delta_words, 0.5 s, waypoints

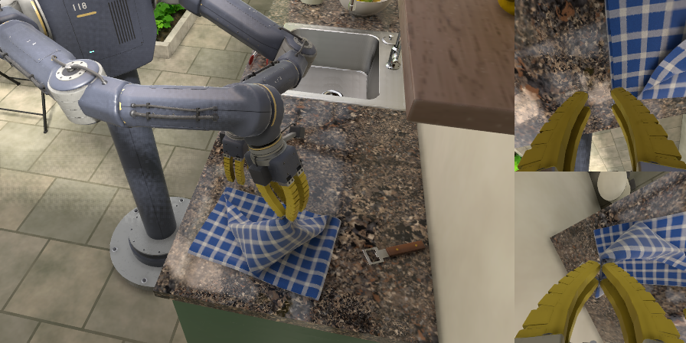R 69 642 487, 32 92 -21, -70 38 60, 1. L -45 793 733, 0 100 1, -38 1 -92, 36. Camera 837, 0 73 68, 100 0 0

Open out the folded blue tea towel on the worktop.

R up 1 tipaway 0 open 1 L left 23 down 12 near 57 tipnear 1 close 1
